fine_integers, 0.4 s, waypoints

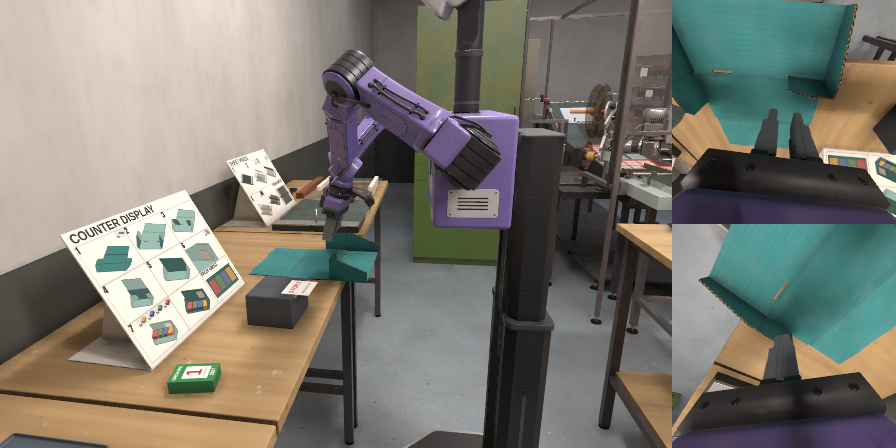R 414 -235 979, 12 -6 -99, 68 73 4, 0. L 408 -73 990, 25 -4 -97, 17 99 0, 20. Base. Camera 178 1159 1374, 16 -95 -27, -99 -16 -3
41450,-23501,97895,10987,27969,-150,0,40759,-7278,98951,2440,28713,-304,1997,0,0,0

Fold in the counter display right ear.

42495,-27073,97470,15735,26959,713,41,39416,-9754,97696,2032,26988,-388,3047,-4,1,-1
